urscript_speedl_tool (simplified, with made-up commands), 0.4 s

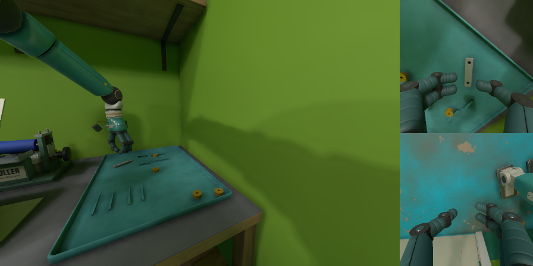R 99 701 -466, 0 100 0, -41 0 91, 33, tips 0 -26 146, 12 24 147, -12 24 147. L -331 189 531, 6 100 -4, -87 7 49, 30, tips 0 24 129, 12 -22 130, -12 -23 130. Base. Head 46 11. Camera 1048, 0 19 98, 100 0 0

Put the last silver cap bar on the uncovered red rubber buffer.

right: speedl(in_tool([0.000, 0.000, 0.000, 0.00, 0.00, 0.00]), a=5)
right: rq_move(188)
right: set_thumb([0.000, 0.000, 0.000])
right: set_index([0.000, 0.000, 0.000])
right: set_middle([0.000, 0.000, 0.000])
left: speedl(in_tool([-0.011, 0.009, 0.052, 0.02, -0.01, 0.00]), a=5)
left: rq_move(196)
left: set_thumb([0.000, 0.000, 0.000])
left: set_index([0.000, 0.000, 0.000])
left: set_middle([0.000, 0.000, 0.000])
set_base([0.000, 0.000, 0.000])
set_head([0.00, 0.00])
